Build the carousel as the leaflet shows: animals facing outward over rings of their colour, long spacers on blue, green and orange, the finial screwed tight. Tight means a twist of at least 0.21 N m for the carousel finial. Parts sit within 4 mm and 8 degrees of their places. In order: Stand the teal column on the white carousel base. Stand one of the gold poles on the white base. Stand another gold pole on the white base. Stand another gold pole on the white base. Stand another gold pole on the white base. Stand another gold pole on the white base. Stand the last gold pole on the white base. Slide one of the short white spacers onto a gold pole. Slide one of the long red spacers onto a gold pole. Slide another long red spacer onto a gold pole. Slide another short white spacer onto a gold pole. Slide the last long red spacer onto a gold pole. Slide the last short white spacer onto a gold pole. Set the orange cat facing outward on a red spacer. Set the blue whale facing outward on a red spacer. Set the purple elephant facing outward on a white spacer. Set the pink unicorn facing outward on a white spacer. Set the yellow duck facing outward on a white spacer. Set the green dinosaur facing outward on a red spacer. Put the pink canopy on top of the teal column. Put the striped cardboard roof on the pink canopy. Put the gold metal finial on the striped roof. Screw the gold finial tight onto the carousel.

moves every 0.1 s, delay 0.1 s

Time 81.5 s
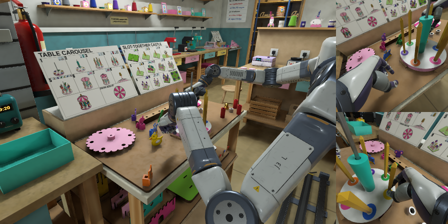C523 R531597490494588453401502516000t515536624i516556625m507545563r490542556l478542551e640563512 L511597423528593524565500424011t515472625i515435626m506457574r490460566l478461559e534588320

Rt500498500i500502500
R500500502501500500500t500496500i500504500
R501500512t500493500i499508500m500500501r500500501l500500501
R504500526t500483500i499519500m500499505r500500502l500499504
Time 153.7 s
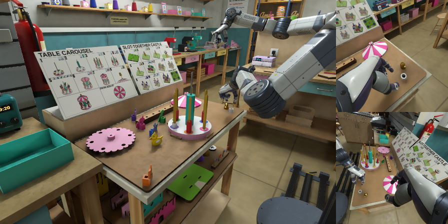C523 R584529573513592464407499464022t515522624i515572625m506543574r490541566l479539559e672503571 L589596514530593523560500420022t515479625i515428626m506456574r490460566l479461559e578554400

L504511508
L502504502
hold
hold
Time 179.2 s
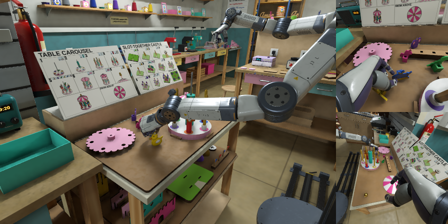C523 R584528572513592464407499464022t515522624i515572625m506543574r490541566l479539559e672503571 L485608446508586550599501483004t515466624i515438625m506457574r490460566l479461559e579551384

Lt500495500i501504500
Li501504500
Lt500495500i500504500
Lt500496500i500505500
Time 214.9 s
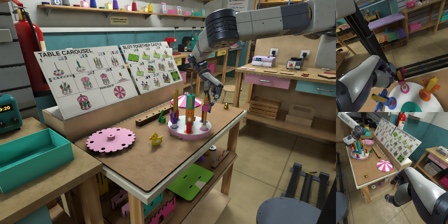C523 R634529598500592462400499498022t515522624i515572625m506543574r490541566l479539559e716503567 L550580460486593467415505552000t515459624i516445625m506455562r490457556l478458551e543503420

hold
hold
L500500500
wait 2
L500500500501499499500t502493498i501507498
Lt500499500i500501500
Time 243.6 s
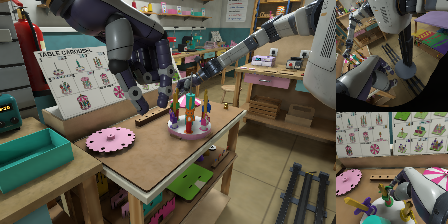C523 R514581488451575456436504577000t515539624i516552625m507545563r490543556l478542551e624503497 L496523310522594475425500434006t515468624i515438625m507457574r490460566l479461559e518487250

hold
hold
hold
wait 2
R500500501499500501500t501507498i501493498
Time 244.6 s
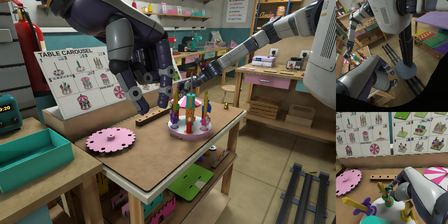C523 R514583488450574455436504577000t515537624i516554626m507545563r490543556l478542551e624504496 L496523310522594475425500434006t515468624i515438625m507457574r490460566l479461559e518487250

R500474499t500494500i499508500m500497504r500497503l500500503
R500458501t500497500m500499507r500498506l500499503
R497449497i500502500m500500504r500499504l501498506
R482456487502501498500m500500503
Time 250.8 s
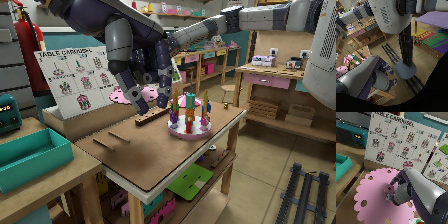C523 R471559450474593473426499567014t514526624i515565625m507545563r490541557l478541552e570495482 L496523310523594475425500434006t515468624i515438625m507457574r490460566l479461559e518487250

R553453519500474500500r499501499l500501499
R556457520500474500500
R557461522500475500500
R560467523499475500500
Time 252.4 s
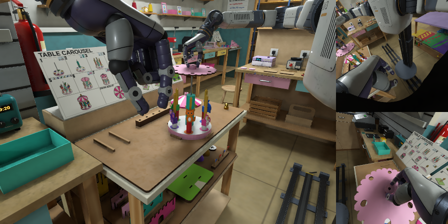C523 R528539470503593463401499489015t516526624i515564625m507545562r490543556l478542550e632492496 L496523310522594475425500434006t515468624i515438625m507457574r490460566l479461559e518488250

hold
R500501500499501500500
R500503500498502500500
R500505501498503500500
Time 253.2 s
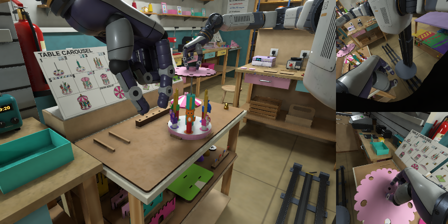C523 R528541470502592460400499493015t516526624i515564625m507545562r490543556l478542550e633492496 L496523310522594475425500434006t515468624i515438625m507457574r490460566l479461559e518488250

R500505499
hold
R501501500
hold
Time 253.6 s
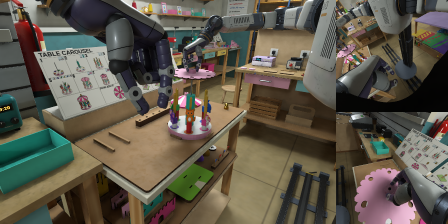C523 R528543470502592460400499493014t514526624i515565625m507545562r490543556l478542550e633493496 L496523310522594475425500434006t515468624i515438625m507457574r490460566l479461559e518488250

hold
hold
R500512500
R500526500
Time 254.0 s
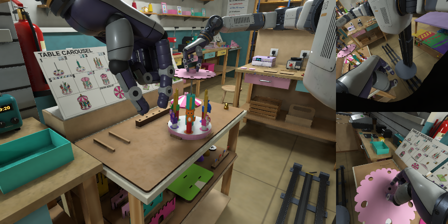C523 R528543470502592460400499493014t514526624i515565625m507545562r490543556l478542550e633493496 L496523310522594475425500434006t515468624i515438625m507457574r490460566l479461559e518488250

R500537500
R500539500
R500533500e492502502
R500525500e494500502
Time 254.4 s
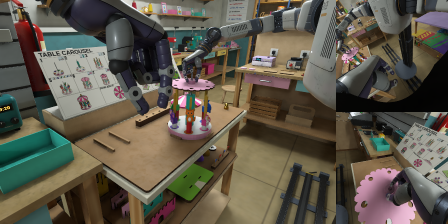C523 R528555470502592460400499493014t514526624i515565625m507545562r490543556l478542550e631494496 L496523310522594475425500434006t515468624i515438625m507457574r490460566l479461559e518488250

R500512500e496499501
R501505500
hold
hold
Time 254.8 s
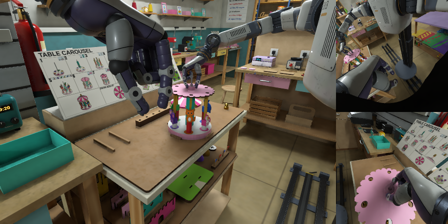C523 R528562470502592460400499493014t514526624i515565625m507545562r490543556l478542550e629494497 L496523310522594475425500434006t515468624i515438625m507457574r490460566l479461559e518487250

R500499500
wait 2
R500501500
R500503500t503520494
R500505500
R500506500
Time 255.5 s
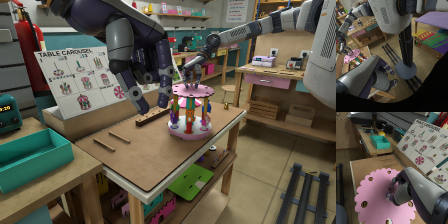C523 R528562470502592460400499493014t514526624i515565625m507545562r490543556l478542550e629494497 L496523310522594475425500434006t515468624i515438625m507457574r490460566l479461559e518487250

R500506500
R500506500
R500506500
R500506500
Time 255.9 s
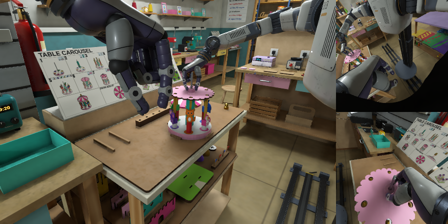C523 R528565470502592460400499493014t515526624i515565625m507545562r490543556l478542550e628495497 L496523310522594475425500434006t515468624i515438625m507457574r490460566l479461559e518487250

R500506500
R500505500
hold
hold
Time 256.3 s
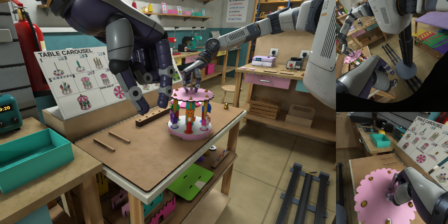C523 R528567470502592460400499493014t515526624i515565625m507545562r490543556l478542550e627495497 L496523310522594475425500434006t515468624i515438625m507457574r490460566l479461559e518487250

hold
hold
R500500500
hold
hold
hold
R500500500
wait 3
R500501500499500500500t502518495i503483495
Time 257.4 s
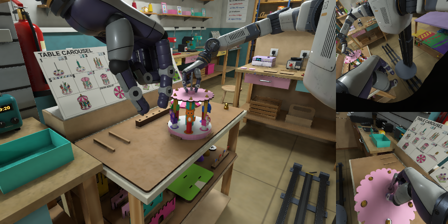C523 R528567470502592460400499493014t515526624i515565625m507545562r490543556l478542550e627495497 L496523310522594475425500434006t515468624i515438625m507457574r490460566l479461559e518487250

R500502500t501508498i501492498
Rt500499500i500501500
R500500501501500500500t500497500i500502500
R500493508t500496500i500504500
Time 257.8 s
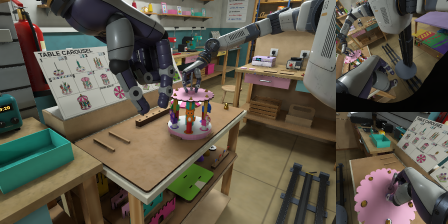C523 R528567470502591459400499493016t515525624i515565625m507545562r490543556l478542550e627495497 L496523310522594475425500434006t515468624i515438625m507457574r490460566l479461559e518487250

R500485517t500492500i500510500m500499504r500499502l500499501
R501480532t500494500m500499506r500498506l501498505
R505483543t500496500i500506500r500499504l501498504
R510495554m499500506r500497505l501499506
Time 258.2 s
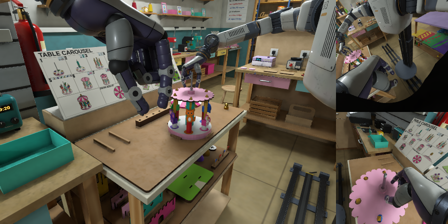C523 R528562478502592460400499493027t515518624i515575625m507544567r490541559l478540553e629495497 L496523310522594475425500434006t515468624i515438625m507457574r490460566l479461559e518487250

R515509559501499500500m499500506r500498504
R518520560506498500500l500500504
R519525559511497501500t500501500m500500503r500500502l500500502
R519528556514497501500r500500502
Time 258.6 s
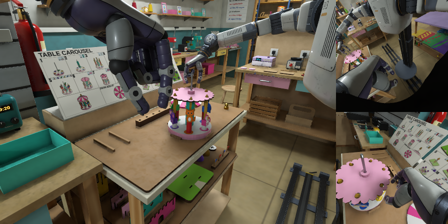C523 R534565501502593464400499491028t515517624i515576625m506544573r490539564l478540558e630495497 L496523310522594475425500434006t515468624i515438625m507457574r490460566l479461559e518487250

R520529555515496501500l501500501
R519529553516496501500r500501501e492503501
R519528550515496501500r500501501e491503500
R516525545514497502500
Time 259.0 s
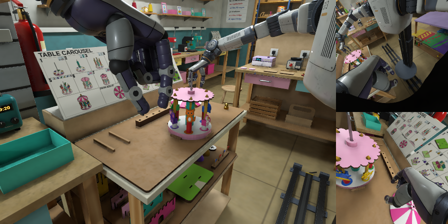C523 R541577522502598483401499486027t515518624i515576625m506544574r490540566l479540559e627497497 L496523310522594475425500434006t515468624i515438625m507457574r490460566l479461559e518487250

R515524539512497501500
R511519530510497501500
R509514523508498501500
R505508513505499501500
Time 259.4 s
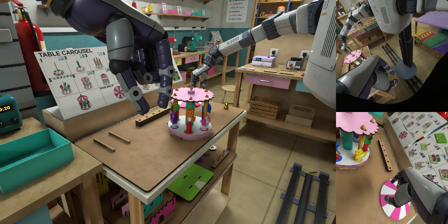C523 R547585537500600497402500482027t515518624i515576625m506544574r490540566l479540560e623500497 L496523310522594475425500434006t515468624i515438625m507457574r490460566l479461559e518487250

hold
hold
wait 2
R500500501 B499497502
B496490508
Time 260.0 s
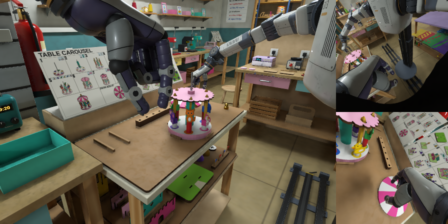C523 R548586539500600500402500481027t515518624i515576625m506544574r490540566l479540560e623501497 L496523310522594475425500434006t515468624i515438625m507457574r490460566l479461559e518487250

B492479516
B488466525
B483456532
B478448538
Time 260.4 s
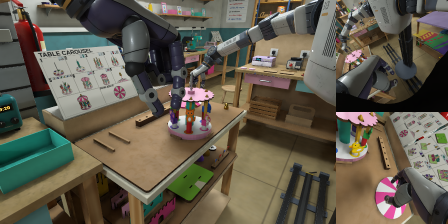C523 R545586541500600501402500479027t515518624i515576625m506544574r490540566l479540560e622501503 L500523310524594476427501432006t515468624i515438625m507457574r490460566l479461559e527487253

B475443543
B472440545
B469440547
B467441547
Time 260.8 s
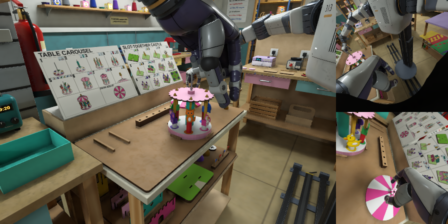C523 R540586552500600500406500466027t515518624i515576625m506544574r490540566l479540560e620501522 L525523317526594479436500423006t515468624i515438625m507457574r490460566l479461559e556487261

B468446544
B469452539
B472460534
B476468528
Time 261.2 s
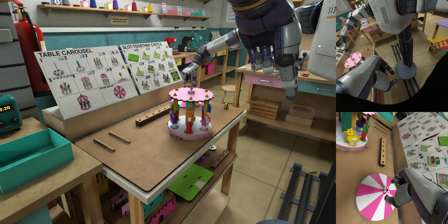C523 R536586559500600500410500456027t515518624i515576625m506544574r490540566l479540560e619501539 L548523324528594482445500416006t515468624i515438625m507457574r490460566l479461559e588487273

B483479519
B490488511
hold
hold
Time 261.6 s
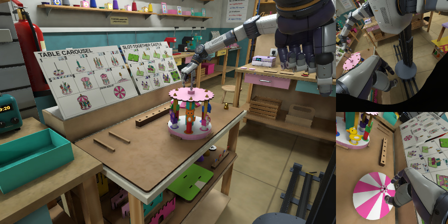C523 R534586561500600500414500449027t515518624i515576625m506544574r490540566l479540560e619501547 L563522328529594483451500413006t515468624i515438625m507457574r490460566l479461559e604487279

hold
hold
hold
hold
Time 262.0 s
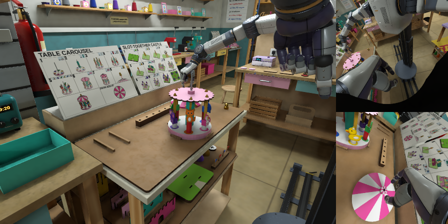C523 R533586561500600500414500449027t515518624i515576625m506544574r490540566l479540560e618501546 L563523327530594484452500412006t515468624i515438625m507457574r490460566l479461559e604487279

hold
hold
hold
hold
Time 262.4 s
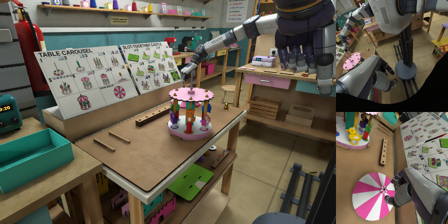C523 R533586561500600500414500449027t515518624i515576625m506544574r490540566l479540560e618501546 L563523328530594484452500412006t515468624i515438625m507457574r490460566l479461559e604487279

hold
R498514498t500498500i500501500
R495527495
R495534495500499500500e486523492
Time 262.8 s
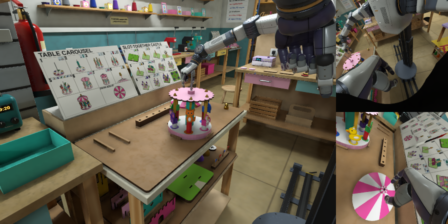C523 R533587561500600500414500449027t515518624i515576625m506544574r490540566l479540560e618502546 L563523328530594484452500412006t515468624i515438625m507457574r490460566l479461559e604487279

R497529497e491521493
R500518500e495516496
R500506500500500500500
R501500501
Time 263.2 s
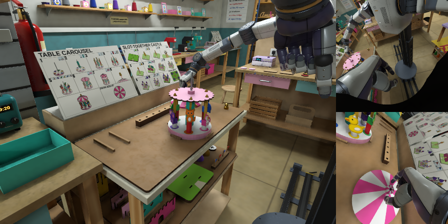C523 R532598560500600500414500448029t515516624i515577625m506544574r490540566l479540560e614509544 L563523328530594484452500412006t515468624i515438625m507457574r490460566l479461559e604487279

hold
hold
hold
R500500500t500505500i500495500
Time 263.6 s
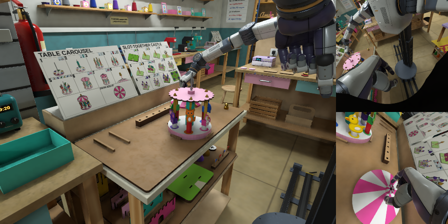C523 R532599560500600500414500449029t515516624i515577625m506544574r490540566l479540560e614510543 L563523328530594484452500412006t515468624i515438625m507457574r490460566l479461559e604487279

hold
Rt500505500i500495500
Rt500504500i500495500
Rt500504500i500495500
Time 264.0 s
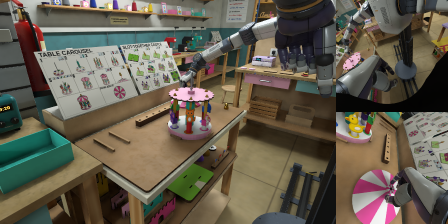C523 R532599560500600500414500449023t515521624i515573625m506544574r490540566l479540560e614510544 L563523328530594484452500412006t515468624i515438625m507457574r490460566l479461559e604487279

Ri500495500
Rt500504500i500495500
Rt500504500i500495500
Rt500504500i500495500
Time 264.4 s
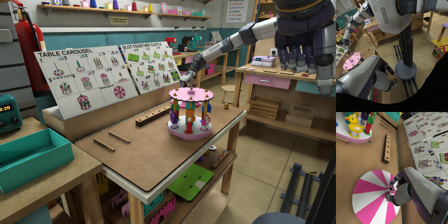C523 R532599560500600500414500449017t515524624i515568626m506544574r490540566l479540560e614510544 L563523328530594484452500412006t515468624i515438625m507457574r490460566l479461559e604487279

Rt500504500i500499500
Rt500503499i500495498
Rt501510497i502488496m500500498r500500498l500500498
Rt502517495i503481494m500500497r500500497
